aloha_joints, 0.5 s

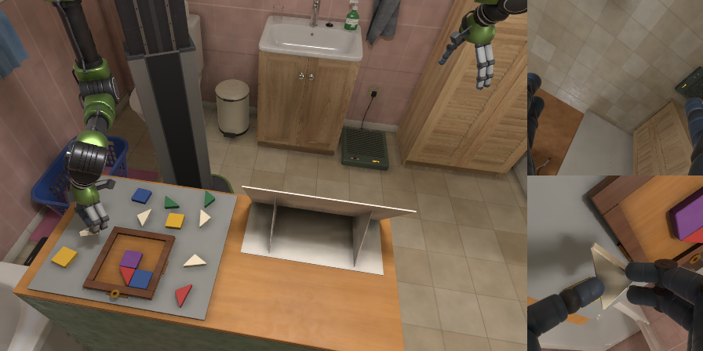R joints 6 -4 106 -28 -107 -39, 480 -320 79, 45 -11 -89, 77 56 31, 17, tips 0 -18 129, 12 17 131, -12 17 131. L joints 45 90 1 -29 -110 -48, 545 752 415, 10 11 -99, -99 0 -10, 126, tips 0 75 145, 12 -74 147, -12 -74 147. Torso joints 781. Base. Camera 1108 -77 897, -60 26 -75, 36 93 3
[0.781, 1.568, 0.013, -0.505, -1.925, -0.836, 1.00, 0.000, 0.075, 0.145, 0.012, -0.074, 0.147, -0.012, -0.074, 0.147, 0.104, -0.070, 1.851, -0.496, -1.859, -0.680, 0.13, 0.000, -0.018, 0.129, 0.012, 0.017, 0.131, -0.012, 0.017, 0.131, 0.781, 0.000, 0.000, 0.000]

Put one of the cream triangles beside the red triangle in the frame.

[0.781, 1.567, 0.015, -0.505, -1.926, -0.836, 1.00, 0.000, 0.075, 0.145, 0.012, -0.074, 0.147, -0.012, -0.074, 0.147, 0.199, 0.062, 1.734, 0.038, -1.915, 0.059, 0.02, 0.000, -0.005, 0.121, 0.012, 0.006, 0.126, -0.012, 0.006, 0.125, 0.781, 0.000, 0.000, 0.000]
